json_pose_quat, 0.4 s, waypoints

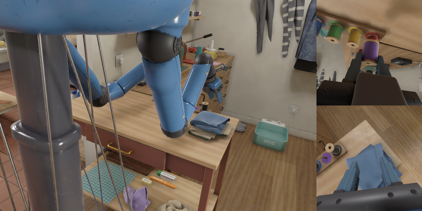R 605 -276 989, 46 -25 -85, -47 -88 0, 46. L 699 84 937, 66 10 -74, -15 99 0, 34. Base. Camera -482 -503 1419, 82 40 -42, 47 -88 7
{"right": {"position": [0.605, -0.276, 0.989], "rotation": [0.068, 0.933, -0.233, 0.266], "gripper": 0.046}, "left": {"position": [0.699, 0.084, 0.937], "rotation": [0.357, -0.071, 0.931, 0.025], "gripper": 0.034}, "base": [0.000, 0.000, 0.000]}

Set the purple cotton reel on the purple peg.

{"right": {"position": [0.536, -0.329, 0.994], "rotation": [0.091, 0.910, -0.268, 0.302]}, "left": {"position": [0.706, 0.000, 0.940], "rotation": [0.357, -0.015, 0.934, 0.005], "gripper": 0.028}}
